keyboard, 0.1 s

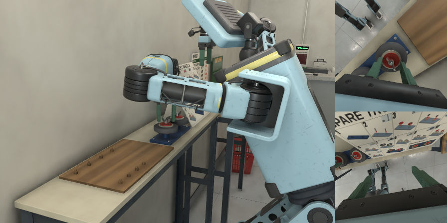R 182 136 1534, 0 100 0, 38 0 93, 110. L 2 340 1246, 0 100 0, -97 0 -23, 47. Base. Camera 421, 1 24 97, 100 -2 0

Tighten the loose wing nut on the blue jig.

-
